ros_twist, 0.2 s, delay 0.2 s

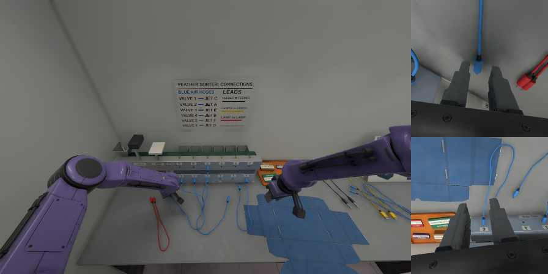R 426 -275 243, 17 3 -99, -18 98 0, 30. L 561 210 40, 29 22 -93, -60 80 0, 29. Base. Head 0 38. Camera 136 0 787, 79 0 -62, 0 -100 0

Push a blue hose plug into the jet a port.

right_twist: {linear: {x: 0.000, y: 0.000, z: 0.000}, angular: {x: 0.00, y: 0.00, z: 0.00}}
right_gripper: {position: 0.030}
left_twist: {linear: {x: 0.016, y: 0.003, z: -0.037}, angular: {x: 0.03, y: 0.00, z: 0.13}}
left_gripper: {position: 0.029}
cmd_vel: {linear: {x: 0.000, y: 0.000}, angular: {z: 0.00}}
head: {pan: 0.00, tilt: 0.00}
